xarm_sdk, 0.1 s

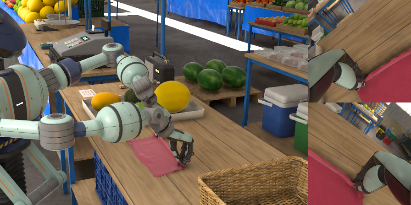R 652 185 887, 5 6 -100, 72 69 7, 0, tips 14 39 125, 22 51 126, 4 50 126, -13 48 122. L 493 364 884, -13 -12 -98, -71 -68 17, 0, tips 16 -41 125, 22 -53 126, 3 -49 125, -13 -48 122. Camera 1058 -1045 1554, -36 87 -33, 92 39 1
right.set_servo_cartesian([651.8, 185.2, 887.5, 175.8, -0.5, 133.5])
right.set_gripper_position(0)
right.move_thumb(14.5, 39.4, 125.0)
right.move_index(21.9, 50.6, 125.8)
right.move_middle(4.0, 49.7, 126.0)
right.move_ring(-12.5, 48.2, 121.9)
left.set_servo_cartesian([493.1, 364.0, 883.5, 170.0, 0.3, -46.3])
left.set_gripper_position(0)
left.move_thumb(15.8, -40.6, 125.0)
left.move_index(22.0, -52.8, 126.1)
left.move_middle(3.5, -48.7, 125.3)
left.move_ring(-12.5, -48.2, 121.8)

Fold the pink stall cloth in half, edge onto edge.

right.set_servo_cartesian([651.8, 185.2, 887.5, 175.8, -0.5, 133.4])
right.set_gripper_position(137)
right.move_thumb(15.5, 28.4, 123.9)
right.move_index(20.9, 64.6, 125.8)
right.move_middle(4.0, 61.7, 126.0)
right.move_ring(-12.5, 64.2, 121.9)
left.set_gripper_position(144)
left.move_thumb(14.8, -28.6, 125.0)
left.move_index(21.0, -66.8, 127.1)
left.move_middle(4.5, -61.7, 125.3)
left.move_ring(-12.5, -64.2, 121.8)
